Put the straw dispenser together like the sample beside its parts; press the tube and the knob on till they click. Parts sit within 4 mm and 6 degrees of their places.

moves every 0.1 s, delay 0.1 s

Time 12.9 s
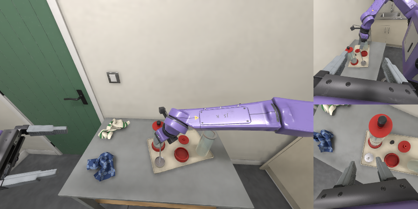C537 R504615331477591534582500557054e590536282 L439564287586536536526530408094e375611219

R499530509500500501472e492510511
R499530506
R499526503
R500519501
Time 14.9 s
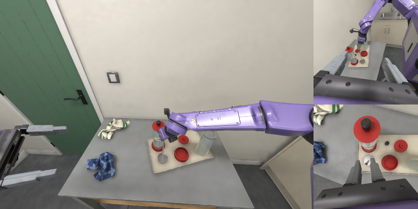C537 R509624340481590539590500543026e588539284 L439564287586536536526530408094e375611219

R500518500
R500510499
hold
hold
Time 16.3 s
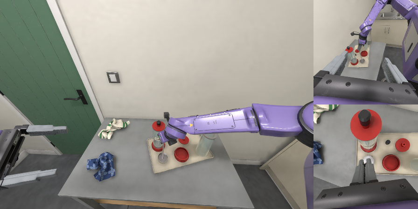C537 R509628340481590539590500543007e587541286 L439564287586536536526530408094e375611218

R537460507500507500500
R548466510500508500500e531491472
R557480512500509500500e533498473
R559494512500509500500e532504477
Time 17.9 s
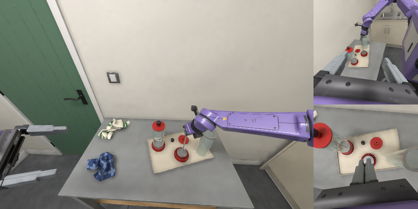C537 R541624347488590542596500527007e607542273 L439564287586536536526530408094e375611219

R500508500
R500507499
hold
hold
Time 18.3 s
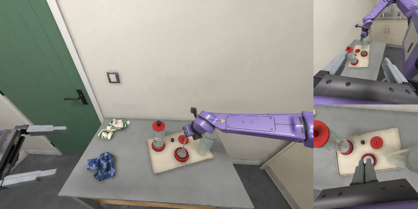C537 R541627347488590542596500527007e606543274 L439564287586536536526530408094e375611219

hold
R500501500500500500527
hold
hold
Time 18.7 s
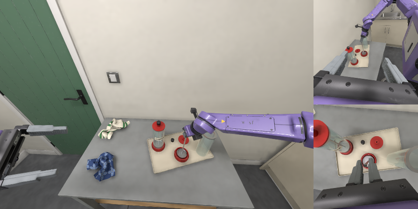C537 R541627347488590542596500527032e607543274 L439564287586536536526530408094e375611219

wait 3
R501491498500500500540
R505482496500501500540
R515472495500505500540
R527469497501509500530
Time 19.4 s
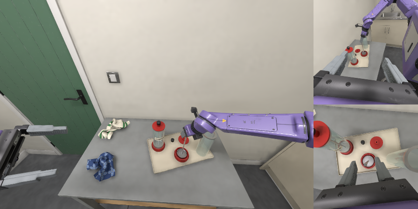C537 R542625346488590542596500527064e607542273 L439564287586536536526530408094e375611218

R541475501501514500500
R550486505501517500500
R555501510501519500500
R556512513502520500500
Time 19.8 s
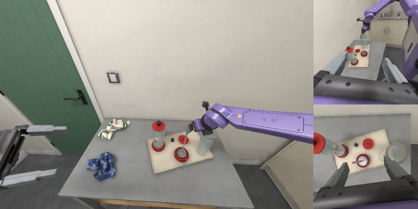C537 R554616347494589544599500513094e613541265 L439564287586536536526530408094e375611219

R553520514502519499500
R546523513502516499500
R535521510501510499500
R523517507500505500500
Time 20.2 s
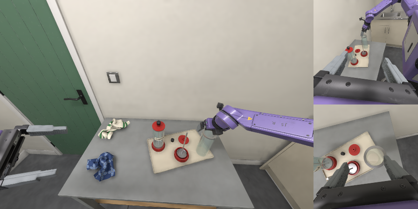C537 R573621351504588547600500490094e617545262 L439564287586536536526530408094e375611219

R512509505
R505505502
hold
hold
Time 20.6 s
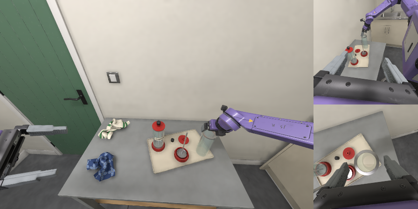C537 R579625353506588546599500486094e618547262 L439564287586536536526530408094e375611218

hold
R501508502
R501517504
R501525504
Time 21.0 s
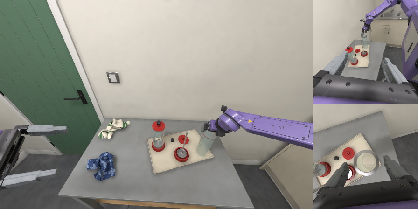C537 R579627354506588546599500486094e619548262 L439564287586536536526530408094e375611219

R500527503501500499500
R500523501
R500517500
R500509500
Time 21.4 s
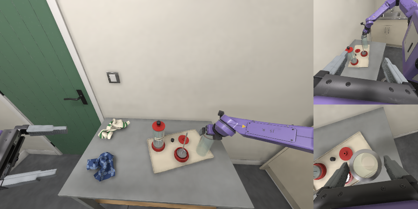C537 R579636354507588547599499486094e618550266 L439564287586536536526530408094e375611218

hold
hold
hold
R500500500500500500460
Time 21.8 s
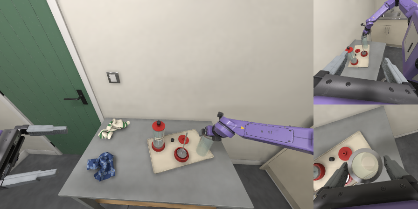C537 R579638355507588547599500486094e617551267 L439564287586536536526530408094e375611219

R500500499500500500460
R500500499500500500460
R500500500500500500490
R500499500499500500490
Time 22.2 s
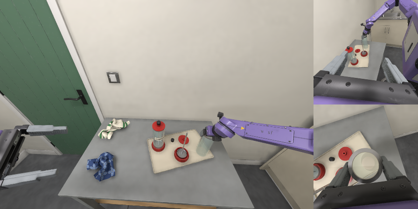C537 R579638355507588547599500486079e618551267 L439564287586536536526530408094e375611219

R500491500499500500490
R500481500
R500464501
R500450502
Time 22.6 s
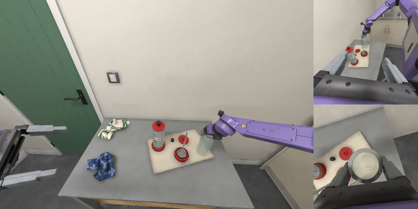C537 R579634354507588546599499486079e617550266 L439564287586536536526530408094e375611218

R498440502501498500500
R496436503501496500500
R491435503501494500500
R487435502500494500500
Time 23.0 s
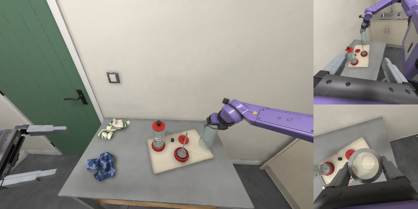C537 R578613355506588547599500489079e618545261 L439564287586536536526530408094e375611219

R482436500500494500500
R477437498501494500500
R471440495501493500500e484478495
R465444493501493500500e481477497
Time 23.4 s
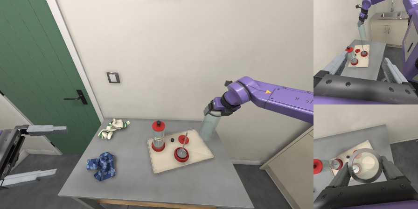C537 R572591355502588547600500496079e615538258 L439564287586536536526530408094e375611218

R458450491500493500500
R453458489500494500500
R451473488
R452490487501497500500
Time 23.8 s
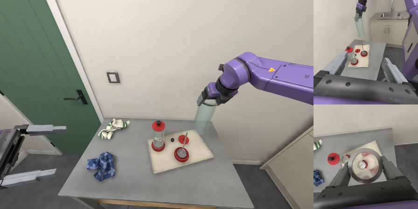C537 R557574352498588547600500505079e608530257 L439564287586536536526530408094e375610219

R460513488
R470533490
R482550494
R491560497
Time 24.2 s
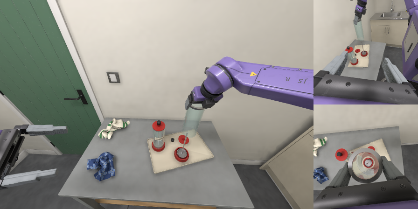C537 R543579348498588548600499506079e603527260 L439564287586536536526530408094e375610219

R497564499
R500565499
R501566499
R501565498e497513520
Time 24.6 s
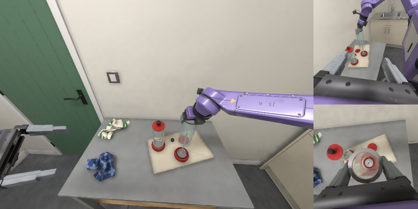C537 R541602348497588548600500506079e603531266 L439564287586536536526530408094e375610219

R500561498
R500554499
R501541499
R501528500
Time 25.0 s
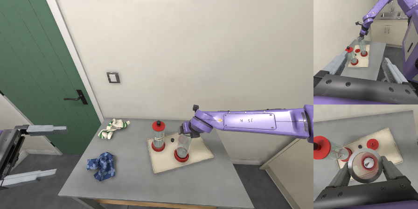C537 R541623347497588548600500507079e602536273 L439564287586536536526530408094e375611218

R501514499
hold
hold
hold
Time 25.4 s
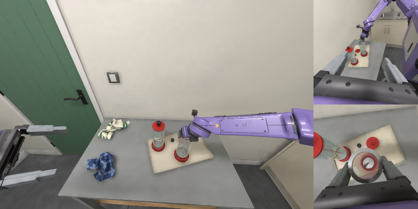C537 R541628347497588548600500507079e601539276 L439564287586536536526530408094e375611218

hold
R500500500
R500502500
R500504500
R500506500
R500506500
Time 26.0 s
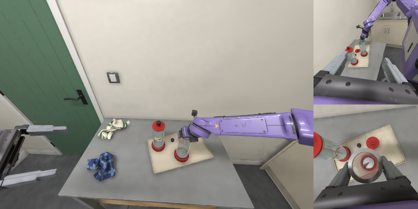C537 R542629347497588548600500507079e601539276 L439564287586536536526530408094e375611219

R500506500
R500506500
R501506500
R501506500
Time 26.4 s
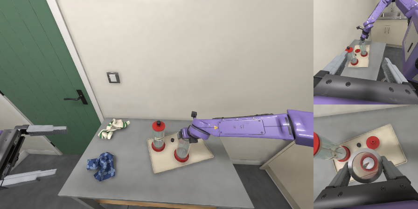C537 R541631347497588548600500507079e600540277 L439564287586536536526530408094e375611218

R500506500
R500506500
R500506500
R500506500
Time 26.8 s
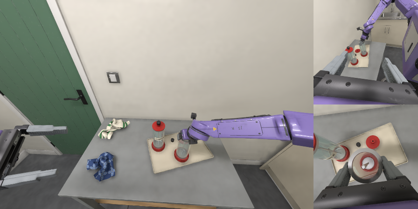C537 R542634347497588548600500507079e600541278 L439564287586536536526530408094e375611219

hold
hold
hold
R501503500
R501501500
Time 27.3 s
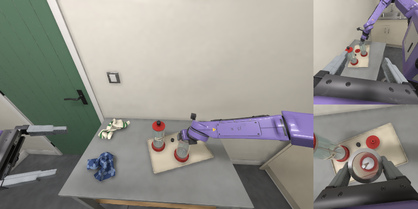C537 R542634348497588548600499507079e600541279 L439564287586536536526530408094e375611219

R501499500
R500497500
R500496500
hold
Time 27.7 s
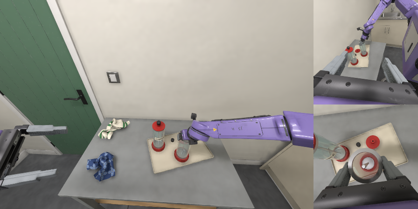C537 R542634347497588548600500507079e600541278 L439564287586536536526530408094e375611218

hold
hold
R500498499
R500500499500500500515
hold
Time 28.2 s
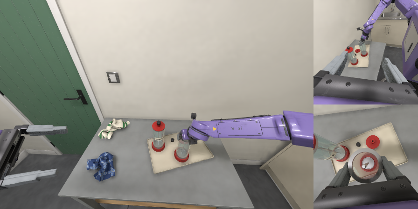C537 R542634347497588547600500507079e600541278 L439564287586536536526530408094e375611218

hold
hold
hold
hold
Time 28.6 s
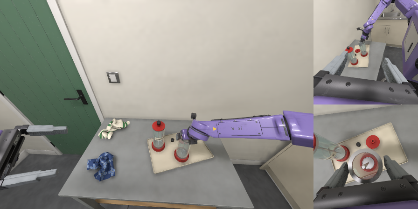C537 R542634347497588547600500507094e600541278 L439564287586536536526530408094e375611219

hold
R500491497
R501481496
R505471503500498500500
R509469514500495500500
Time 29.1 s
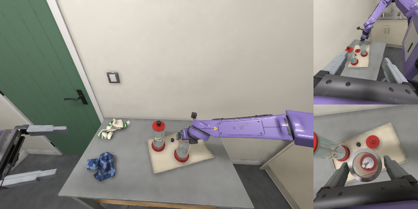C537 R542631347497588547600500506094e601540277 L439564287586536536526530408094e375611218

R514474531500489500500
R518484545500484500500
R520499551500481500500
R519511551500479500460
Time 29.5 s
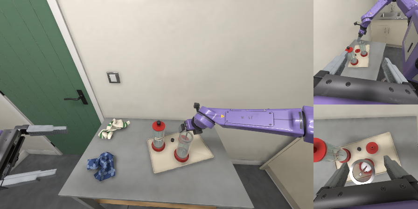C537 R546622356492588547598500518094e604541275 L439564287586536536526530408094e375611219

R516523546500478500500
R513532540501478500500
R510542531501479500500
R506548524501479500500
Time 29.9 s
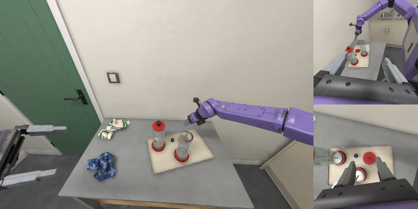C537 R552628372480589542590500543054e605552282 L439564287586536536526530408094e375611219

R503554515500478500500
R499558508500479501500
R496560500501481501500
R494557494501484500500
